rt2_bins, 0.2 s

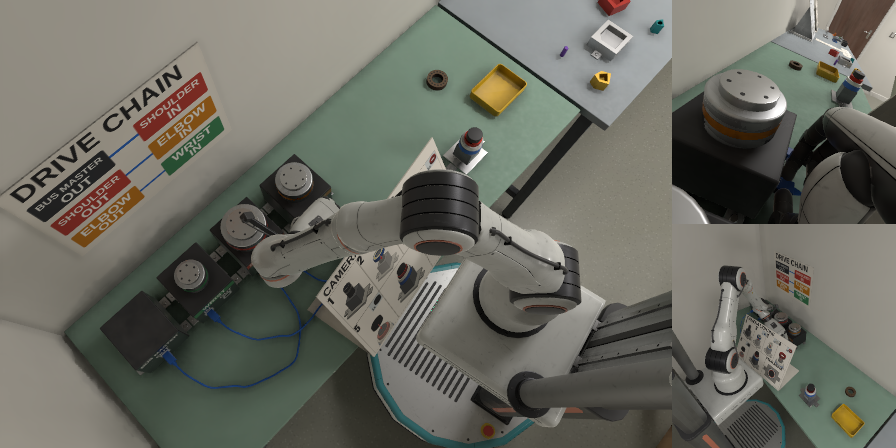R 537 78 32, 22 -11 -97, -22 -97 7, 2, tips 23 49 154, 26 82 157, 9 64 89, -14 61 80, -31 59 73. Base. Camera 232 398 1245, 20 -27 -94, -82 -57 -1

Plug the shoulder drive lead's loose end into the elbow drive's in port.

0 127 128 128 128 128 128 255 128 128 128 128 128 128 128 128 128 128 128 128 128 128 128 128 128 128
